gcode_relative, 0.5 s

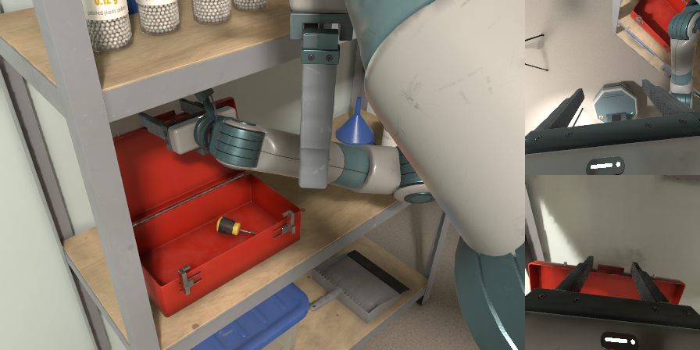R 896 -480 878, 69 -70 -17, -71 -70 0, 82. L 601 -53 1091, 0 0 -100, 0 -100 0, 128. Camera 608 364 1336, 9 -81 -58, -100 -10 -1

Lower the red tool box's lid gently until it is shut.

T1 G91 G1 X1.3 Y-0.7 Z0.1 A0.0 B0.0 C0.0 S78.2
